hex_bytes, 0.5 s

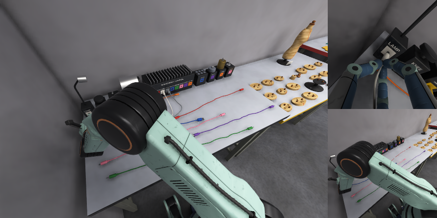R -395 544 409, -50 37 78, 81 -10 57, 3, tips 0 -9 147, 8 5 148, -8 5 147. Base. Camera 593, 0 75 67, 100 0 0

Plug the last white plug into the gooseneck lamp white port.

80E80C830800800800FFF800800800800800800800800800800800800
